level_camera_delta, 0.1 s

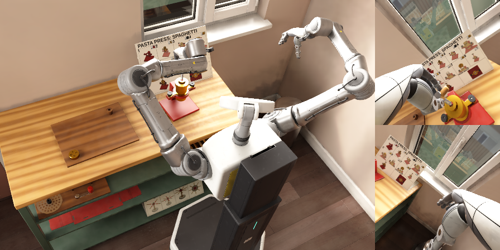R 586 1206 1467, 0 100 0, -51 0 86, 104, tips 9 -10 133, 25 112 135, 7 113 135, -11 113 131. L 57 1253 1352, -1 100 0, 52 0 -85, 15, tips 16 -35 134, 25 -67 135, 6 -65 134, -11 -45 62. Base. Camera 1554, 5 78 62, 100 -6 0

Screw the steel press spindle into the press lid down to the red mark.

R500500500 L500500500500541499485t501475490i499511496m500508497r500500499 B500500500
